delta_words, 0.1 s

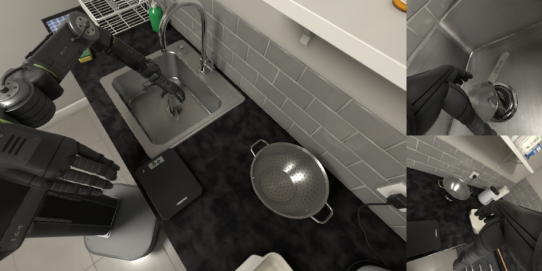R -191 285 91, 0 100 0, 99 0 -14, 81, tips 13 -10 103, 18 89 104, 3 89 105, -11 90 102, -24 88 86. L -168 805 626, 0 100 -1, -96 0 26, 81, tips 13 18 99, 18 -95 102, 3 -97 101, -11 -97 98, -24 -94 81. Camera 1609, 0 89 45, 100 1 0

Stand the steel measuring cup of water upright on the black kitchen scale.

R right 0 tipaway 0 L right 2 down 25 away 2 tipaway 0t500500500i500497497m500500501r500500500l500500500
